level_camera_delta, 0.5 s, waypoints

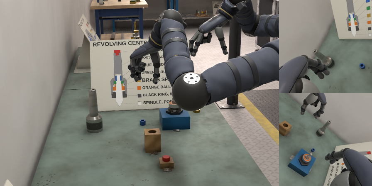R 243 347 1539, -1 100 0, -100 -1 -8, 96, tips 15 -12 123, 24 105 124, 6 106 125, -10 40 66, -22 39 60. L 12 391 1371, 0 100 1, 81 0 -58, 53, tips 15 -12 125, 24 -81 126, 6 -81 125, -10 -40 66, -21 -39 60. Base. Camera 609, -1 31 95, 100 3 0

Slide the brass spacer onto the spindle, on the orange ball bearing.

R495528514500500500484t500511501i500485501m500488500r500500500l500500502 L500499501500500500501t500501500i500500500m500500500r500500500l500500500 B500500500
